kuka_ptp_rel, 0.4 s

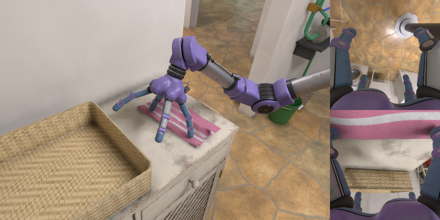R joints 40 23 87 84 -124 -30, 736 -345 1061, 43 30 -85, 9 92 37, 195, tips 0 -137 158, 138 0 162, 0 138 162, -137 0 162. L joints 24 138 127 -70 103 -98, 329 364 1309, 0 0 -100, 0 -100 0, 195, tips 0 110 179, 110 0 179, 0 -110 179, -110 0 179. Camera 851 246 1632, -19 -74 -64, -98 22 4

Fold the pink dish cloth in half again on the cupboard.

R: PTP_REL {A1 -0.62, A2 0.01, A3 -0.07, A4 -0.61, A5 1.00, A6 -0.83}
